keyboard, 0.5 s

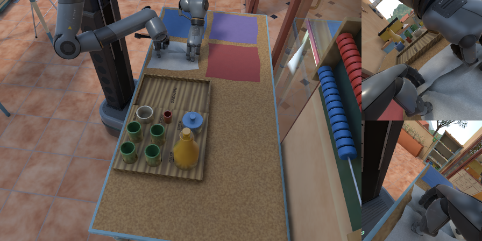R -96 819 1016, 0 100 1, 14 -1 99, 47, tips 18 15 124, 26 78 125, 6 79 125, -13 40 66. L 56 820 991, 0 100 -1, 14 1 99, 50, tips 18 -14 124, 27 -80 125, 6 -81 124, -13 -41 67. Base. Camera 836, 0 81 59, 100 0 0

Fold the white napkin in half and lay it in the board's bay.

R> w1 x31 thumb 4 27 -3 index 0 -1 0 middle 0 -2 0 L> x1 thumb 0 1 1
